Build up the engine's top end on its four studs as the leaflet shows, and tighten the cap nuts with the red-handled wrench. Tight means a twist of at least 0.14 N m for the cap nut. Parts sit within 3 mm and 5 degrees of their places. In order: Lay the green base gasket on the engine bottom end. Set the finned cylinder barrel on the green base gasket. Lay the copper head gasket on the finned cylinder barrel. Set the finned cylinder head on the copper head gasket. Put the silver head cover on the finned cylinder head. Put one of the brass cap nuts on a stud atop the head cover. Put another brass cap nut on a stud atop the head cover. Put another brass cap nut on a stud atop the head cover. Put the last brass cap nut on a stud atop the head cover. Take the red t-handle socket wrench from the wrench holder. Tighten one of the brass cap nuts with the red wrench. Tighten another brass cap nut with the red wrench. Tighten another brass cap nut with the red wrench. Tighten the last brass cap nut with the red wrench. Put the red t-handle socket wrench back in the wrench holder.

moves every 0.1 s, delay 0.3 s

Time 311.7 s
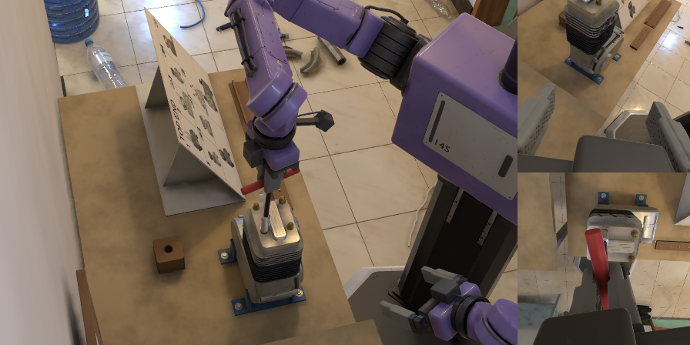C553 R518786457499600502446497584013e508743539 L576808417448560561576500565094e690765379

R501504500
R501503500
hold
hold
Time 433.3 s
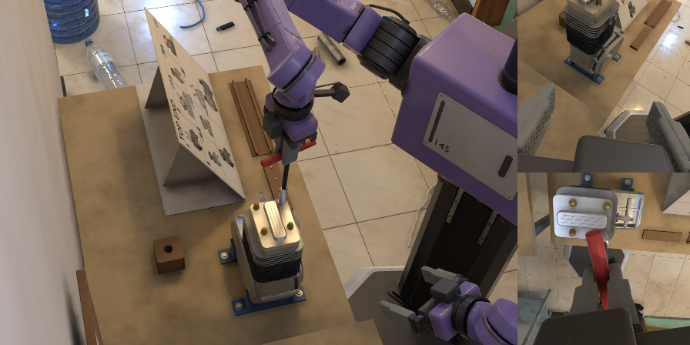C553 R525788475499600502449498586013e510749554 L576808417448560561576500565094e690765379

R500500502500556500500
R500499502500559500500
R500499502500560500500
R500499502500559500500
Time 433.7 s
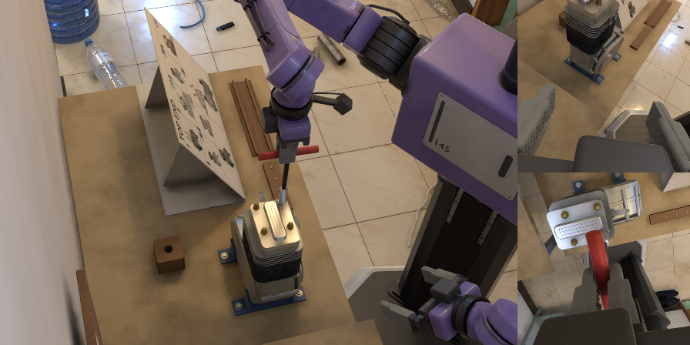C553 R526788475501600503494497600013e510750555 L576808417448560561576500565094e690765379

R501499502500550500500
R501499502500538501500
R501499501500522501500
hold
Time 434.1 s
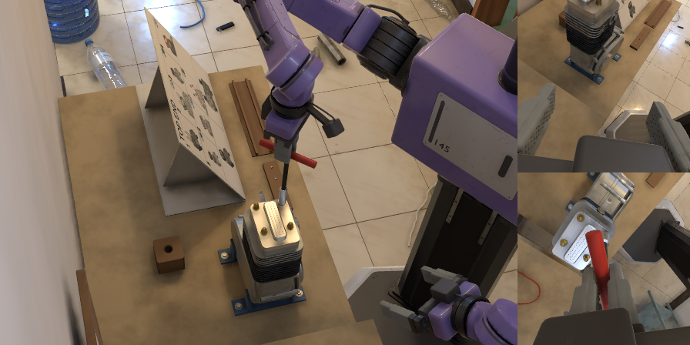C553 R526788475502600502557497582013e510751555 L576808417448560561576500565094e690765379

hold
R500499500500501500500
hold
hold
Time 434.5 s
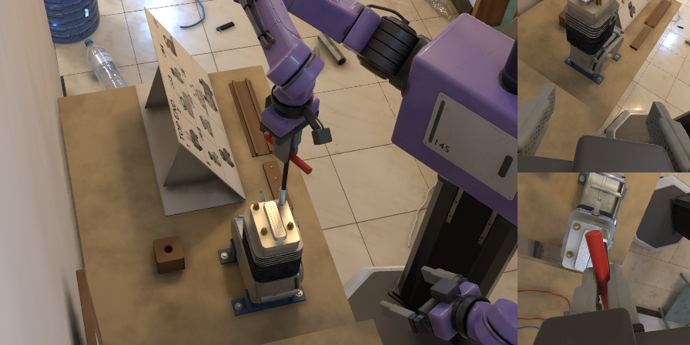C553 R526788475502600501571498570013e510751555 L576808417448560561576500565094e690765379

R500499501500508500500
R501500501500516500500
R502500501500522500500e498505500
R502500502500524500500
R502500502500525500500
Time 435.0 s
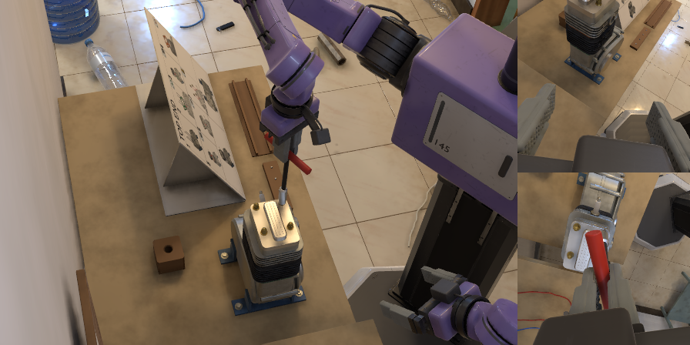C553 R526788475503600501576497565013e510751555 L576808417448560561576500565094e690765379

R502500502500525500500
R501500502500525500500
R501500502500523500500
R501500501501517500500
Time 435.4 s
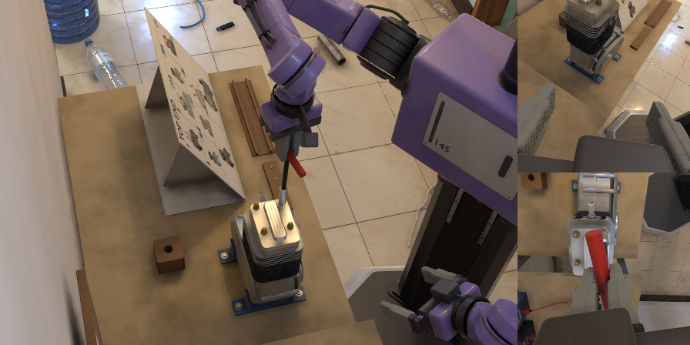C553 R527788475502600500591498541013e509753556 L576808417448560561576500565094e690765379

R500500501501509500500
R500500501
hold
hold
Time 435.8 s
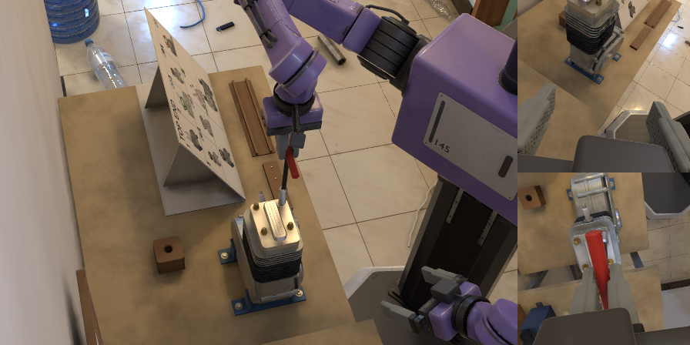C553 R527788475502600499598498522013e509753556 L576808417448560561576500565094e690765379

R501500501501509500500
R501500501501516500500
R501500502501522500500
R501500502500524500500
R501500501500525500500
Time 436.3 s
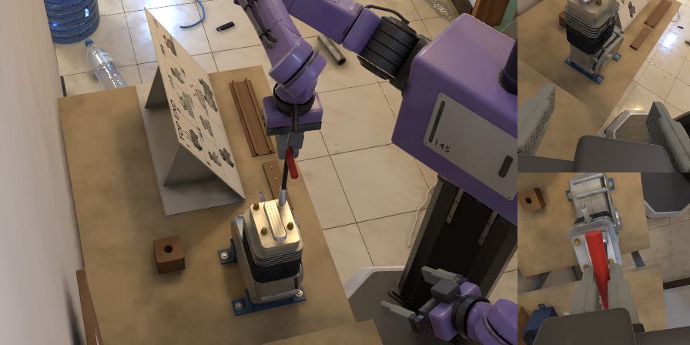C553 R527788475502600499598498517013e509753556 L576808417448560561576500565094e690765379

R502500501501525500500
R502500501501525500500
R502500501501523500500
R501500501501517500500
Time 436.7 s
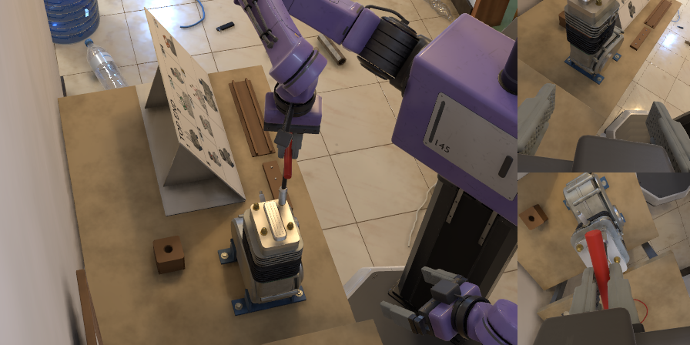C553 R527788475502600498600498491013e509753556 L576808417448560561576500565094e690765379

hold
hold
hold
hold
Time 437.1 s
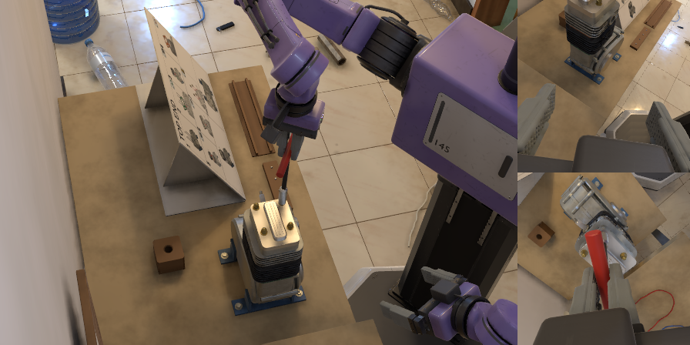C553 R528788475502600498595498468013e509753556 L576808417448560561576500565094e690765379

R501500501501509500500
R501500501501516500500
R501500501501522500500
R501500500501524500500
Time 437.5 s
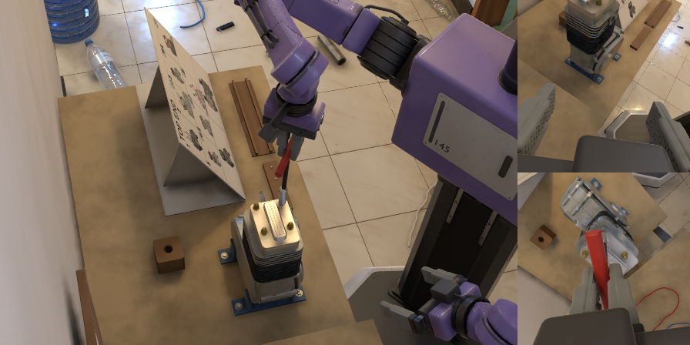C553 R528788475502600498594498465013e509753556 L576808417448560561576500565094e690765379

R501500500500525500500
R501501501500524500500
R501501501500518500500
hold
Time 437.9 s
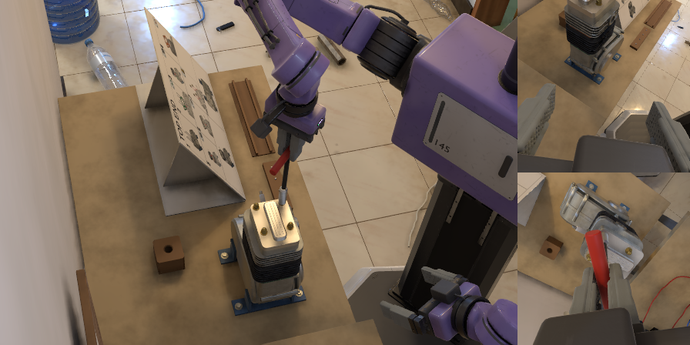C553 R528788474501600498582498443013e509753555 L576808417448560561576500565094e690765379

hold
hold
hold
R501500500501509500500
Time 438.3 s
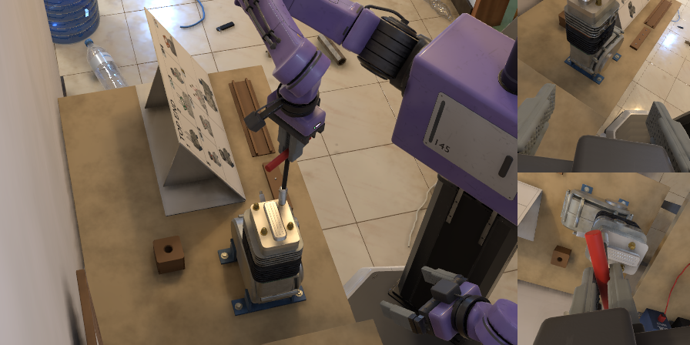C553 R528788474501600497573498431013e509753555 L576808417448560561576500565094e690765379

R501500500501516500500
R501500500501522499500
R501500500500523499500
R501500500500517499500
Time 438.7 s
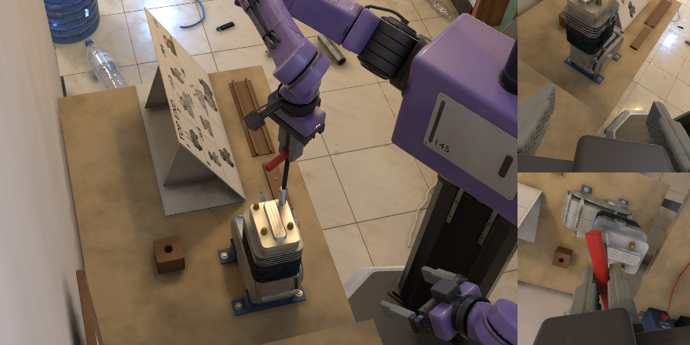C553 R528788474500600497567498426013e509753555 L576808417448560561576500565094e690765379

R501500500500510500500
hold
hold
hold
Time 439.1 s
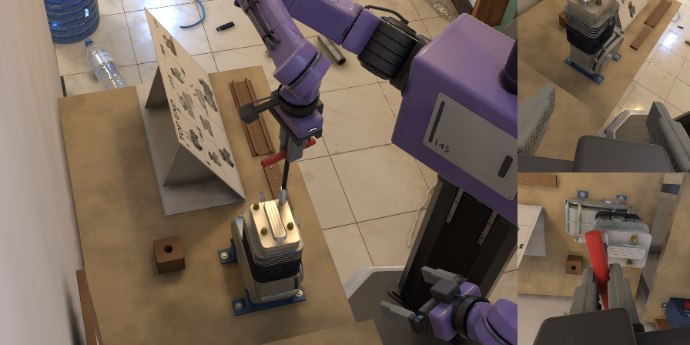C553 R528788474500600497552497415013e509753555 L576808417448560561576500565094e690765379

R501500500501509500500
R501500500501517500500
R500500500501523499500
R500500500500524499500
R500500500500518499500
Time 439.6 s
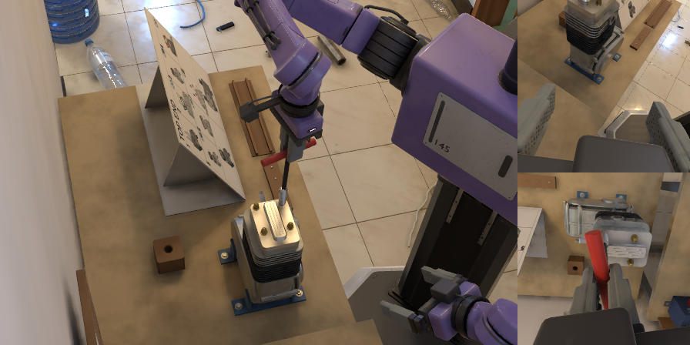C553 R528788474500600497548498412013e509753554 L576808417448560561576500565094e690765379

hold
hold
hold
hold
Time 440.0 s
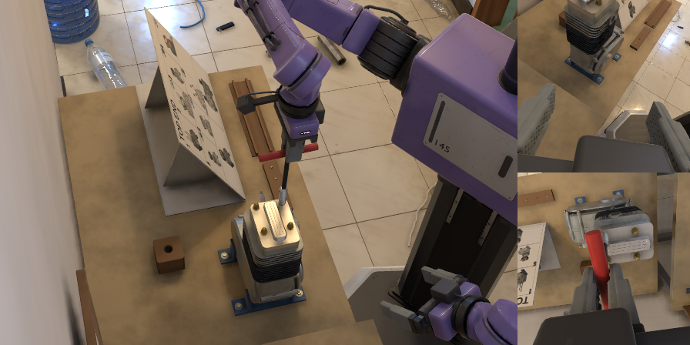C553 R528788474500600497527498404013e509753554 L576808417448560561576500565094e690765379

R501500500500509500500
R501500500500517500500
R501500500500523500500
R501500500500524500500
R501501500500518500500
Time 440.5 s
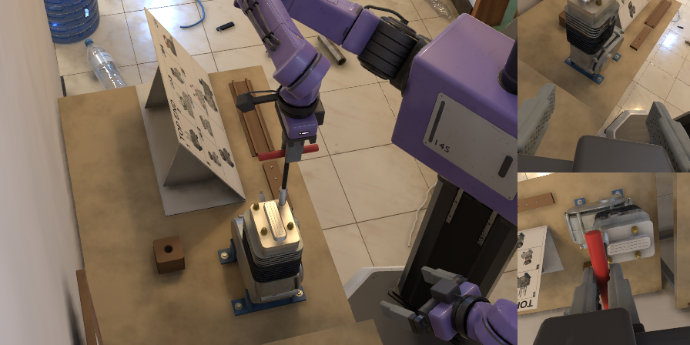C553 R528788473500600497522498402013e509753554 L576808417448560561576500565094e690765379

hold
hold
hold
hold
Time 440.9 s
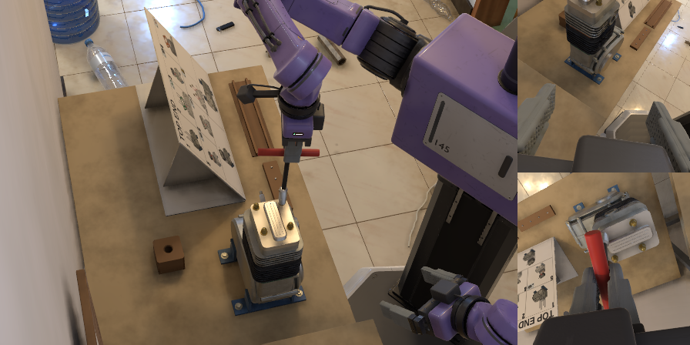C553 R527788473499600497499497400013e508753554 L576808417448560561576500565094e690765379

R500501500500510500500
R501500500500517500500
R501500499500523499500
R501500500500524499500
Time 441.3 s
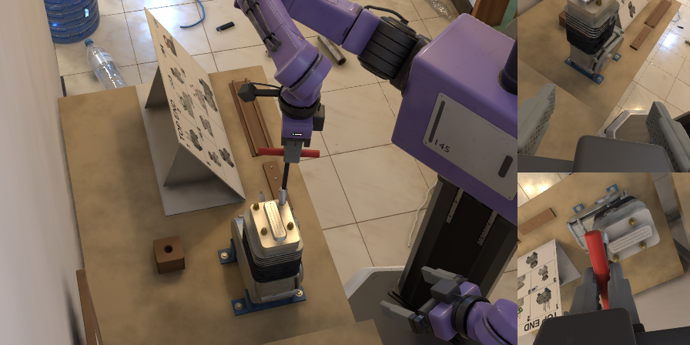C553 R527788473499600497496497400013e508753554 L576808417448560561576500565094e690765379

R500500500500518499507
R500500500500512500507
R500500501501507500507
hold
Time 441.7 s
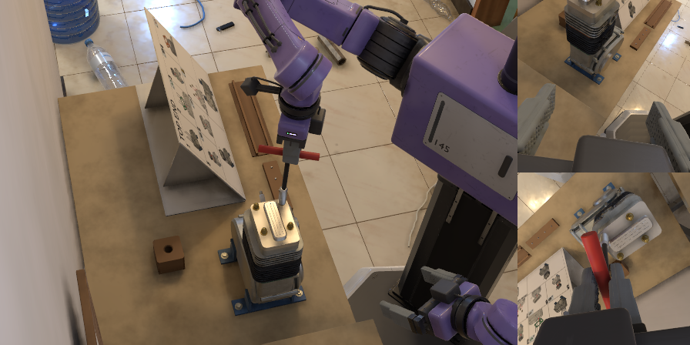C553 R527788473499600498475497403017e508753553 L576808417448560561576500565094e690765379

hold
R500500500500503500507
hold
hold
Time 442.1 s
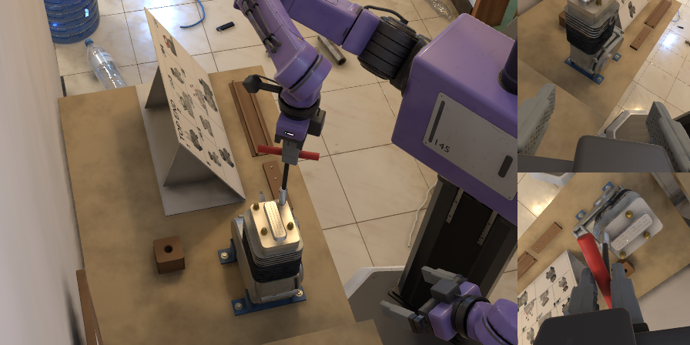C553 R527788473499600499471498404018e508753553 L576808417448560561576500565094e690765379

hold
R500500500500495500500e499504500
R500500500500487500500
R500500500500480500500
R500500500500479500507
R501499501500484500507
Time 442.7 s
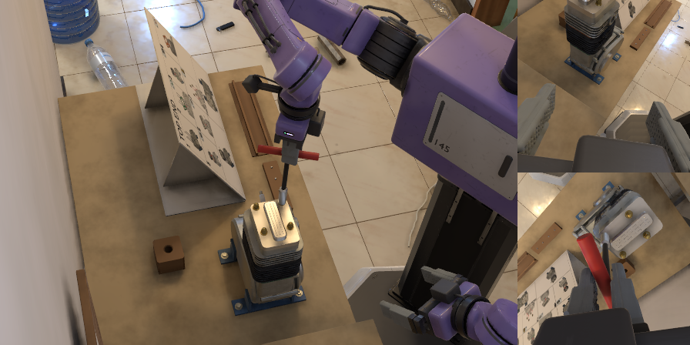C553 R527788473499600498474498403017e508754553 L576808417448560561576500565094e690765379

R501497501500492500507
R501493500499497500507
R501488500
R500483500
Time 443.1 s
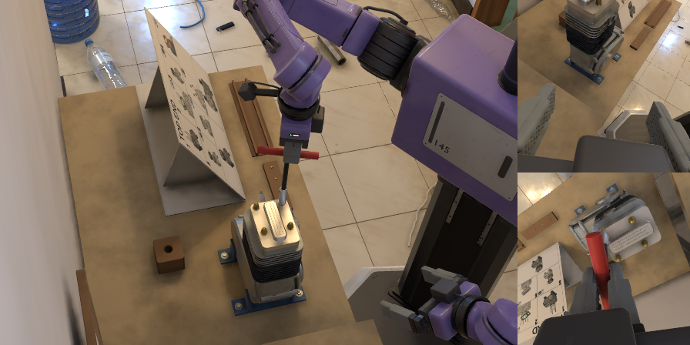C553 R528788473499600498495498400013e508753553 L576808417448560561576500565094e690765379

R500481501500500500500
R500486501
R500492501
hold
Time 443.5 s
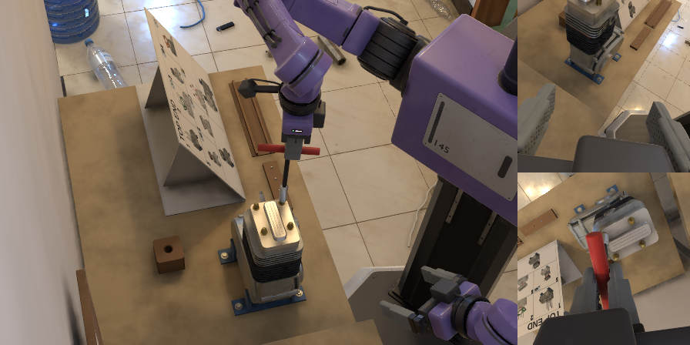C553 R528785473499600497497497400013e509752553 L576808417448560561576500565094e690765379

hold
hold
R500500497500492500492
R501500493500485500500
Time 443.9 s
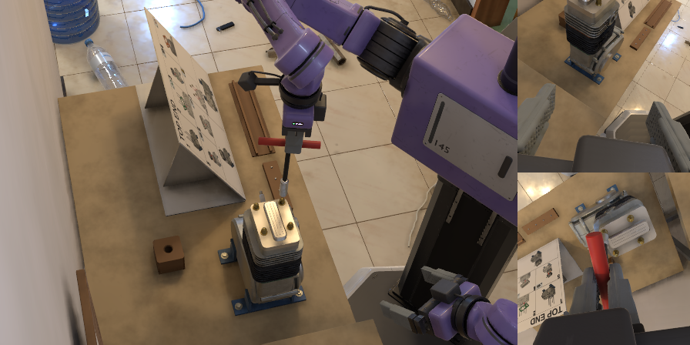C553 R528782473499600498497498400013e509751553 L576808417448560561576500565094e690765379

R503499487500479500500
R504499481500477500500
R506499476500476500500
R506499475500476500500
